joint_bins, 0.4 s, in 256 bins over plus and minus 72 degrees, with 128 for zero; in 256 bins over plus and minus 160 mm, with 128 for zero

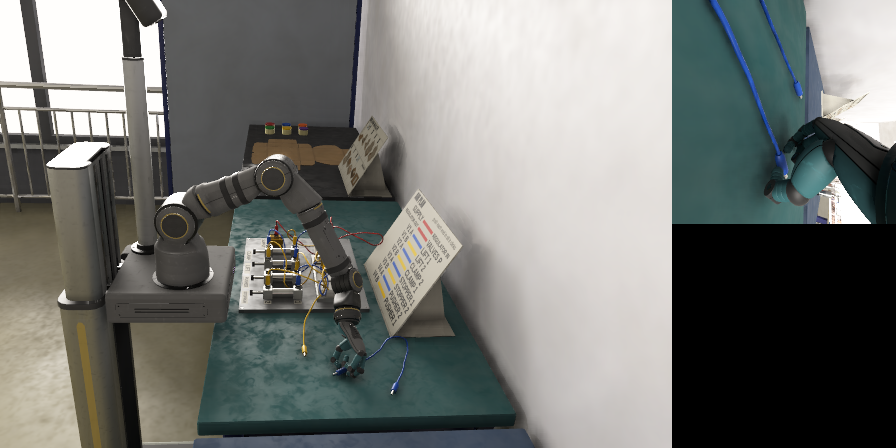R joints 5 55 -8 96 113 -46 -90, 450 -225 2, -46 -32 -83, 57 -82 0, 13, tips 14 22 91, 14 58 91, 5 37 62. Torso joints 592. Base. Camera 299 -1295 832, 10 92 -39, 99 -9 6

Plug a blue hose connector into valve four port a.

128 128 128 128 128 128 128 24 129 132 128 129 125 128 128 128 128 128 128 128 128
